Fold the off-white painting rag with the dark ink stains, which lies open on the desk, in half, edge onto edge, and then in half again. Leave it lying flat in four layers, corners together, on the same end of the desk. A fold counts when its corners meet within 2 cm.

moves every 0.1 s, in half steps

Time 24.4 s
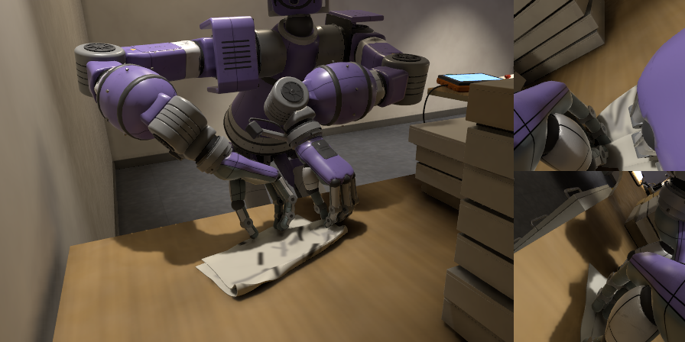C520 R498577398519593470591495542031t515524625i521570625m504570625r487570621e420514450 L524578403501600497436503577000t514453620i521443624m504449621r487445622e574528460

Rt503500500 Li497521491m500505499r500503500
Lt506474485i499522490r500503500
Li498522490m500505498
Lt505473484m500505498r500502500
Li498523490
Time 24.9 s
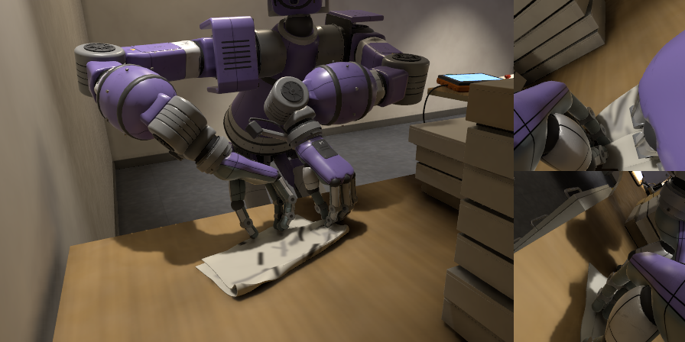C520 R498578397519593470591495542031t515524625i521570625m504570625r487570621e420514450 L524578403502600497436503577000t514453620i521444625m504451622r487449622e574528460

Rt503499500 Lt506472484m501505498
Lr500501500
Lt506471483i499524489m501506497
Lm500507497r500502500
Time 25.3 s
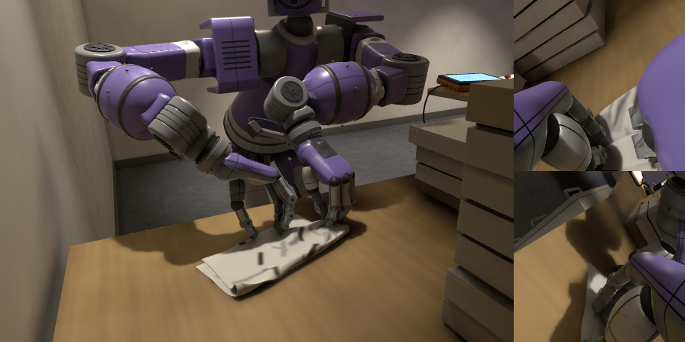C520 R498578398519593470591495542031t515524624i521570625m504570625r487570621e420514450 L524578403502600497436503577000t514454621i521444625m505451622r487450622e574528460

hold
Lt506470482i498524488
L501506498m501506497
Rt503500500 L500492496i498525488
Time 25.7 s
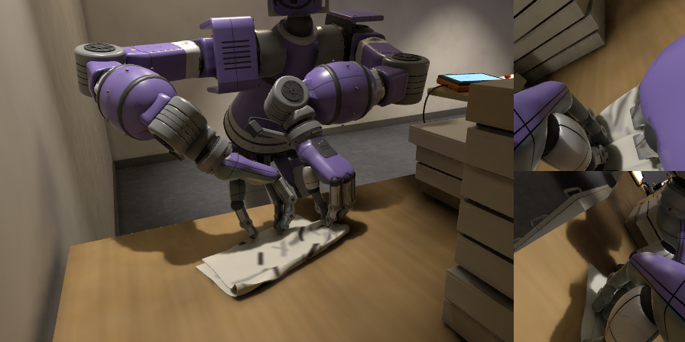C520 R498578397519593470591495542032t515524624i521570625m504570625r487570621e420514450 L525578403502600497436503577000t515453621i521445625m505452623r487451622e574528460

L502474488r500501500
L502454479t506470482
L503446472e491462495
Rt502500500 L503454472m500507496e491454495
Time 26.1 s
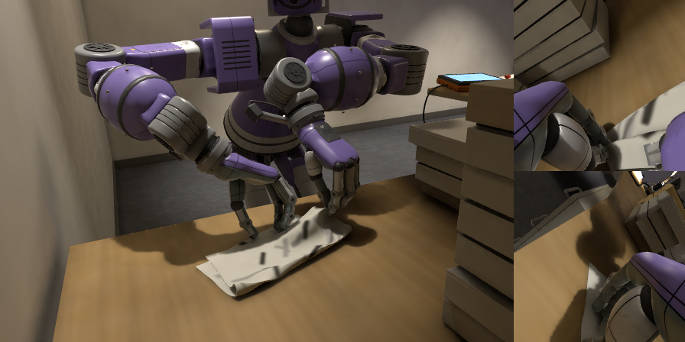C520 R498578397519594470591495542031t515524624i521570625m504570625r487570621e420514450 L525569398502600498436503577000t515453621i521445626m505452623r487452622e573523459

L503466477e493458496
L502478483
L502488488
Rt502500501
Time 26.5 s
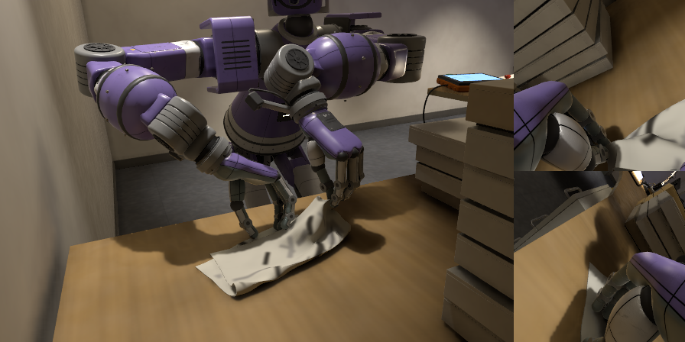C520 R498578397519594470591495542031t515524624i521570625m504570625r487570621e420514450 L526564395502600498436503577000t515453621i521445626m505452623r487452622e571517459

L501500498
L500500500
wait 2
L500500487496508498500
L500500473493514496500
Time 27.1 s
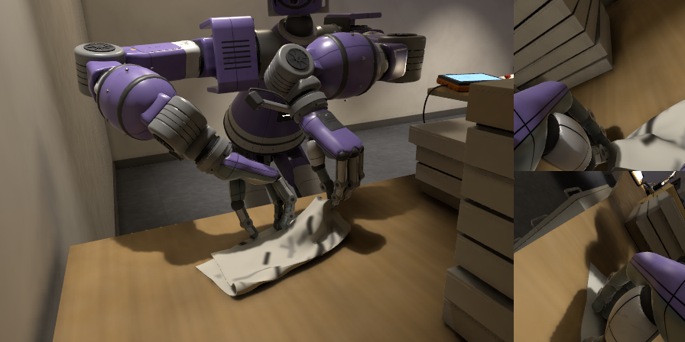C520 R498578397519594470591495542031t515524625i521570625m504570625r487570621e420514450 L526564394502600497438504578000t515453621i521445626m505452623r487452622e571517459

L502500462489520494500
L502500458488524494500
L504502457488526494500
L504504457488524494500
